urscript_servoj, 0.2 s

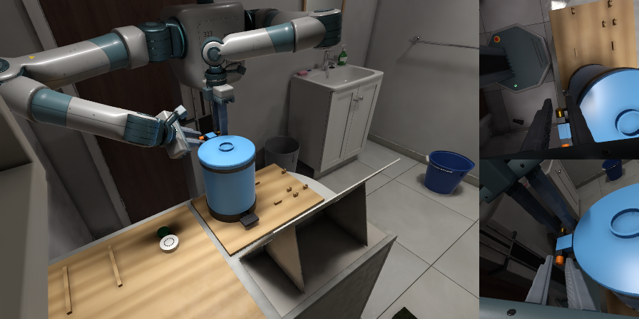R joints 80 84 -103 127 -44 63 -44, 307 -263 244, -34 77 -54, 76 -12 -64, 22. L joints 93 -12 -94 113 -89 84 25, 321 -177 246, 0 0 -100, 99 -17 0, 24. Torso joints 801. Base. Camera 968 -635 655, -64 53 -56, 66 75 -5
servoj([1.3946, 1.4635, -1.7939, 2.2097, -0.7634, 1.1019, -0.7708]) # right
rq_move(212) # right
servoj([1.6318, -0.2060, -1.6421, 1.9763, -1.5510, 1.4672, 0.4427]) # left
rq_move(207) # left
set_torso([0.801])
set_base([0.000, 0.000, 0.0000])

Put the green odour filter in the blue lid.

servoj([1.3963, 1.4664, -1.7917, 2.2031, -0.7587, 1.1110, -0.7760]) # right
rq_move(200) # right
servoj([1.6360, -0.2057, -1.6363, 1.9759, -1.5448, 1.4701, 0.4419]) # left
set_base([0.000, 0.000, 0.0001])
